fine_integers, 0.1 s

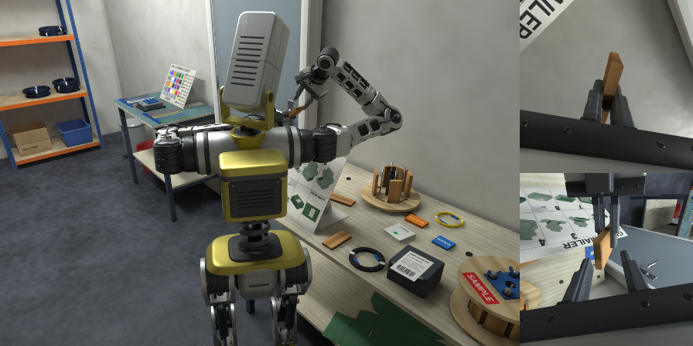R 362 -233 1235, 52 28 -81, 59 57 57, 39. L 405 -205 1169, 50 -87 0, 57 33 76, 11. Base. Camera -932 86 1620, 88 -11 -46, -13 -99 -2
36151,-23259,123538,11134,24358,6950,3900,40529,-20459,116891,12800,9125,-1502,1137,0,0,0

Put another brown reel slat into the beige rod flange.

36759,-22849,123247,12689,23994,7252,3600,40558,-20456,116917,12260,9843,-2399,23,0,0,-1
